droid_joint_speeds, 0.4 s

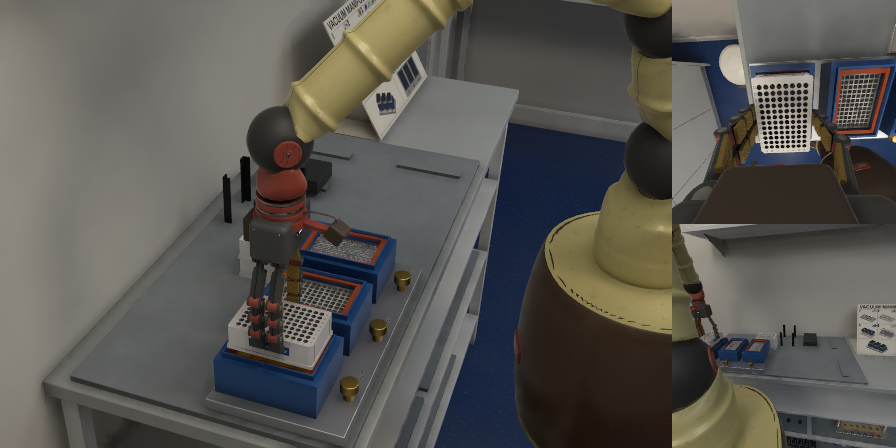R joints -21 16 29 88 0 47 36, 576 211 1006, 0 0 -100, -26 -97 0, 81. Torso joints 262. Base. Camera 443 1133 1752, 5 -84 -53, -100 -8 3

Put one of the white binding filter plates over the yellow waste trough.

[0.00, 0.02, 0.02, 0.00, 0.00, -0.04, 0.00, 0.43, 0.000, 0.000, 0.000, 0.000]
